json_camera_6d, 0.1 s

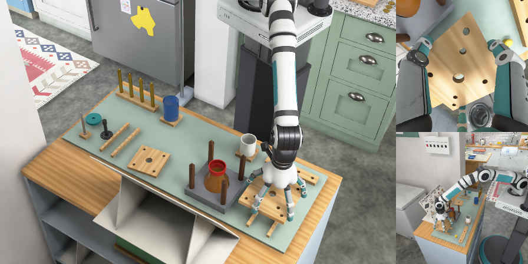R 233 190 1533, -1 70 71, 85 38 -36, 158, tips 0 -91 146, 78 -26 147, 50 70 147, -49 70 147, -81 -27 147. Base. Camera 1333, 2 -70 -71
{"arm": {"position": [0.233, 0.190, 1.533], "rotation": [0.529, -0.601, 0.600, 0.849, 0.384, -0.364], "gripper": 0.158, "thumb": [0.000, -0.091, 0.146], "index": [0.078, -0.026, 0.147], "middle": [0.050, 0.070, 0.147], "ring": [-0.049, 0.070, 0.147], "little": [-0.081, -0.027, 0.147]}, "base": [0.000, 0.000, 0.000]}

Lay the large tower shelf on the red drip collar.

{"arm": {"position": [0.233, 0.172, 1.515], "rotation": [0.529, -0.602, 0.598, 0.849, 0.386, -0.362], "gripper": 0.144, "thumb": [0.000, -0.067, 0.152], "index": [0.044, -0.016, 0.150], "middle": [0.052, 0.046, 0.150], "ring": [-0.052, 0.045, 0.150], "little": [-0.045, -0.017, 0.151]}, "base": [0.000, 0.000, 0.000]}
